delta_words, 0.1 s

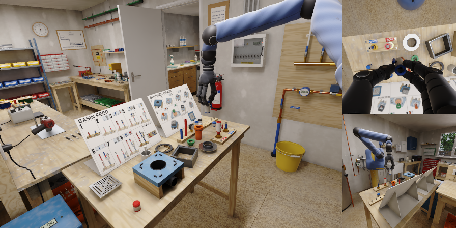R 189 312 988, -1 100 0, -78 -1 -62, 14, tips 0 -19 175, 15 18 177, -15 18 178. Base. Camera 560, -2 35 94, 100 7 0

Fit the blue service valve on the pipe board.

R right 48 down 12 away 26 cw 13 tipright 1 close 14t500527486i500478491m500476489 B500500500
